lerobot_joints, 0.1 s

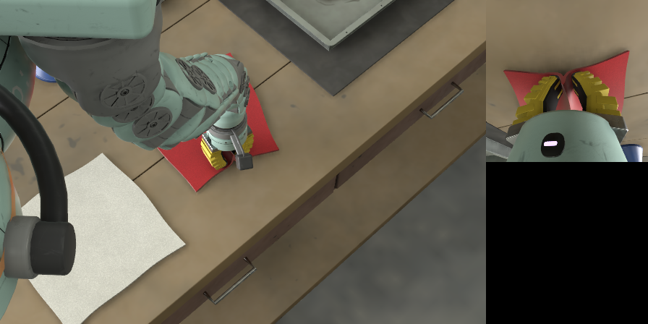R joints -31 10 -16 0 -40 -15 138, 339 275 16, 0 0 -100, -84 -54 0, 17. Torso joints 903. Camera 409 -477 1259, -3 51 -86, 100 4 -1
{"j1.pos": -31.1, "j2.pos": 10.4, "j3.pos": -15.8, "j4.pos": 0.2, "j5.pos": -40.4, "j6.pos": -14.5, "j7.pos": 137.6, "grip.pos": 20, "t1.pos": 902.6}

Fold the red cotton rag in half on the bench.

{"j1.pos": -31.4, "j2.pos": 10.4, "j3.pos": -15.6, "j4.pos": 0.1, "j5.pos": -40.1, "j6.pos": -14.4, "j7.pos": 137.6, "grip.pos": 10, "t1.pos": 902.5}
